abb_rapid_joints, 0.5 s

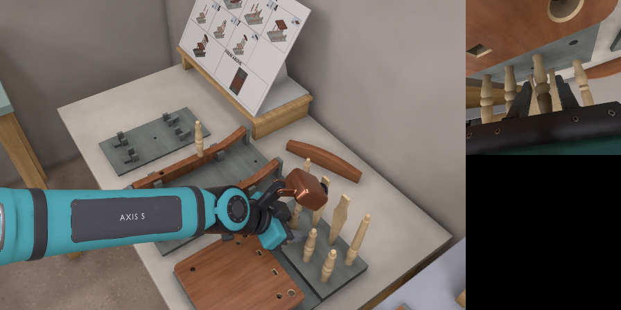R joints 33 23 98 -46 13 53, 830 -536 768, 54 -54 -65, 70 71 0, 40. Base. Camera 337 -621 1514, 61 30 -73, 44 -90 0
MoveAbsJ [32.7,23.3,98.5,-46.3,12.6,53.3], vmax, fine, tool0;
g_MoveTo 40.2;
Set_base [0.0,0.0,0.0];

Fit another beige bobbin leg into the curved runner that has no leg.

MoveAbsJ [32.6,23.4,98.4,-47.3,13.1,54.5], vmax, fine, tool0;
g_MoveTo 0.2;
